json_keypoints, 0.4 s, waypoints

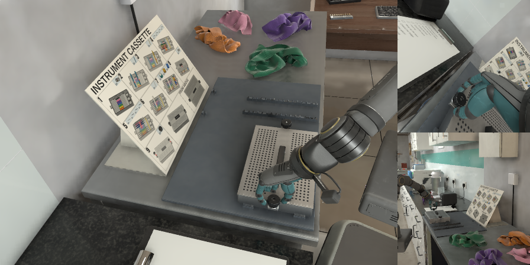R 335 386 64, 0 0 -100, 96 29 0, 18, tips 7 17 105, 20 59 106, 5 38 59. Base. Camera 189 779 642, 48 -57 -67, -82 -56 -11
{"arm": {"points": [334.5, 386.1, 183.6, 316.3, 380.4, 63.6, 352.9, 391.7, 63.7], "thumb": [6.8, 17.2, 104.5], "index": [19.9, 58.7, 106.0], "middle": [5.0, 37.6, 58.9]}, "base": [0.0, 0.0, 0.000]}

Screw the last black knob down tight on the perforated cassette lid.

{"arm": {"points": [334.6, 386.0, 183.6, 325.1, 383.0, 63.6, 344.2, 388.9, 63.6], "thumb": [5.4, 33.0, 103.5], "index": [22.9, 42.1, 103.9], "middle": [5.0, 37.6, 58.1]}, "base": [0.1, 0.0, 0.000]}
